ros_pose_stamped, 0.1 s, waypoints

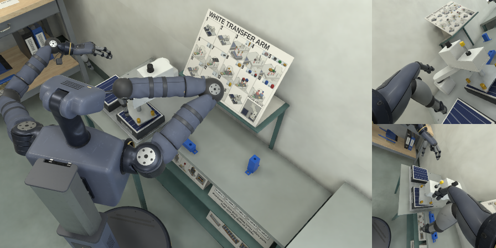R 325 -50 1104, 0 0 -100, 93 37 0, 80, tips 15 -1 124, 24 94 126, 6 94 125, -10 40 66, -21 39 60. L 621 196 1034, 20 -47 -86, -32 80 -51, 96, tips 15 12 123, 24 -105 124, 7 -106 125, -10 -41 66, -21 -39 60. Base. Camera -496 -497 2101, 61 15 -78, 22 -98 -2
right_pose: {position: {x: 0.3252, y: -0.0497, z: 1.1039}, orientation: {x: 0.563, y: 0.827, z: 0.001, w: 0.001}}
right_gripper: {position: 0.0803}
right_thumb: {thumb_x: 0.0150, thumb_y: -0.0011, thumb_z: 0.1244}
right_index: {index_x: 0.0242, index_y: 0.0942, index_z: 0.1257}
right_middle: {middle_x: 0.0060, middle_y: 0.0941, middle_z: 0.1253}
right_ring: {ring_x: -0.0098, ring_y: 0.0401, ring_z: 0.0659}
right_little: {little_x: -0.0210, little_y: 0.0390, little_z: 0.0599}
left_pose: {position: {x: 0.6211, y: 0.1955, z: 1.0342}, orientation: {x: -0.182, y: 0.947, z: -0.261, w: 0.053}}
left_gripper: {position: 0.0960}
left_thumb: {thumb_x: 0.0147, thumb_y: 0.0119, thumb_z: 0.1230}
left_index: {index_x: 0.0236, index_y: -0.1054, index_z: 0.1244}
left_middle: {middle_x: 0.0067, middle_y: -0.1060, middle_z: 0.1254}
left_ring: {ring_x: -0.0096, ring_y: -0.0405, ring_z: 0.0657}
left_little: {little_x: -0.0214, little_y: -0.0391, little_z: 0.0595}
base: {forward: 0.0000, left: 0.0000, turn_left: 0.000}

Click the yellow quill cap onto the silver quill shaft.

finished: true
